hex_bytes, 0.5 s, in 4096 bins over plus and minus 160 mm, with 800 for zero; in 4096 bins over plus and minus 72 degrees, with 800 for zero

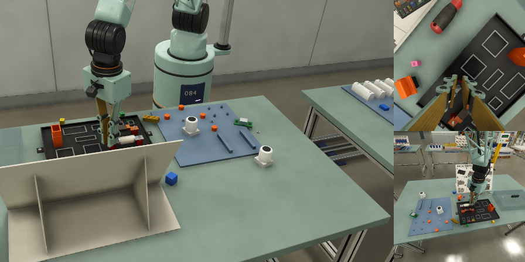R -209 761 1049, 0 100 0, -83 0 55, 13. Base. Camera 1617, 5 56 83, 100 -10 0

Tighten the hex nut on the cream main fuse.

7F27CA80180180964AFF7800800800
